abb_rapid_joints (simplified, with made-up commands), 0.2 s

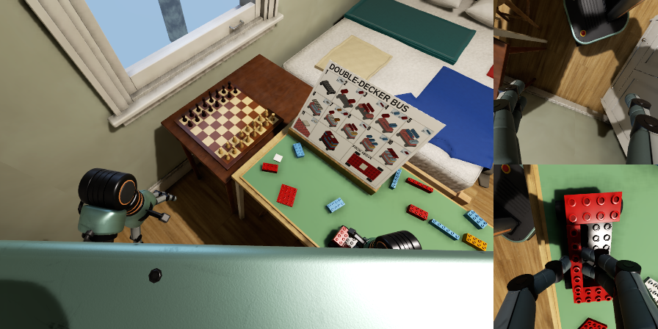R joints -42 31 114 21 -68 56, 198 -356 75, 4 -3 -100, 74 -67 5, 9, tips 0 -13 144, 12 13 146, -12 13 146. L joints -26 12 141 11 -114 -12, 258 257 241, 0 0 -100, -93 36 0, 126, tips 0 75 145, 12 -74 147, -12 -74 147. Torso joints 880. Base. Camera 114 1 862, 46 1 -89, 2 -100 0
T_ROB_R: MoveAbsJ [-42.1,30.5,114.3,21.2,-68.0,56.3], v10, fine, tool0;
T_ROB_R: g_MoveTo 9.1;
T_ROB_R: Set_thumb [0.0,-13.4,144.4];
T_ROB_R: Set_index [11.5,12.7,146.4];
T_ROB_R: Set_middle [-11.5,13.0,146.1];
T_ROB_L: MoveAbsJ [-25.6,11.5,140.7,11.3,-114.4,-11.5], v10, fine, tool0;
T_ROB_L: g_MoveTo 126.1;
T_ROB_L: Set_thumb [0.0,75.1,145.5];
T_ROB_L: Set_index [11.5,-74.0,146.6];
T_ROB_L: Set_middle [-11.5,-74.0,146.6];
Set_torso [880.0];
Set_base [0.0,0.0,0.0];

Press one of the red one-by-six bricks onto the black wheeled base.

T_ROB_R: MoveAbsJ [-42.1,30.5,114.3,21.2,-68.1,56.3], v10, fine, tool0;
T_ROB_R: g_MoveTo 0.0;
T_ROB_R: Set_thumb [0.0,12.7,130.4];
T_ROB_R: Set_index [11.5,-11.2,134.4];
T_ROB_R: Set_middle [-11.5,-9.9,135.1];
T_ROB_L: MoveAbsJ [-25.6,11.6,140.7,11.4,-114.4,-11.5], v10, fine, tool0;
Set_base [0.1,0.0,0.0];
